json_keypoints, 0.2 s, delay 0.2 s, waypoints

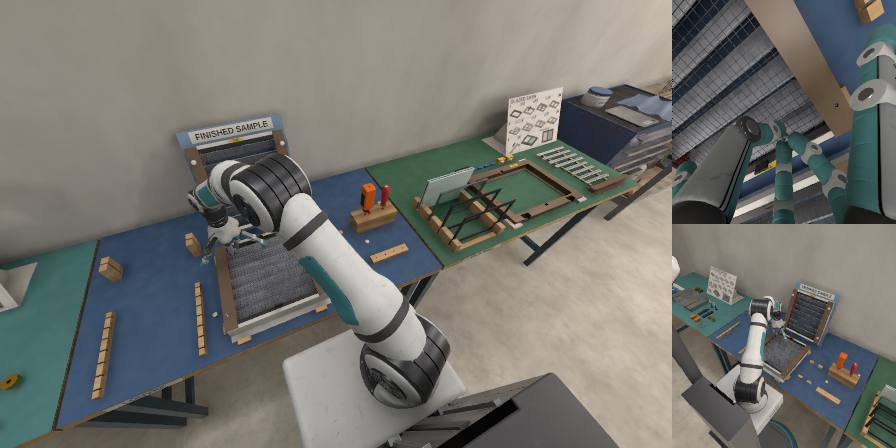R 622 289 109, -1 0 -100, 100 -1 -1, 7, tips 0 -11 146, 106 -34 136, 7 9 146, -7 9 146, -105 -34 135. Base. Camera 14 158 845, 59 -26 -77, -40 -92 0
{"arm": {"points": [622.7, 289.1, 228.7, 608.8, 288.6, 108.8, 635.5, 288.4, 108.6], "thumb": [0.0, -10.6, 145.9], "index": [105.7, -34.2, 135.6], "middle": [7.2, 9.4, 146.4], "ring": [-6.8, 9.2, 146.2], "little": [-105.2, -34.4, 134.9]}, "base": [0.0, 0.0, 0.000]}

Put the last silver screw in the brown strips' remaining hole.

{"arm": {"points": [646.1, 343.7, 223.5, 634.0, 343.4, 103.5, 658.3, 343.3, 103.5], "thumb": [0.0, -9.2, 145.1], "index": [109.6, -35.9, 131.7], "middle": [5.5, 8.4, 146.2], "ring": [-6.3, 9.2, 146.1], "little": [-105.7, -34.6, 134.9]}, "base": [-0.4, -0.7, 0.000]}
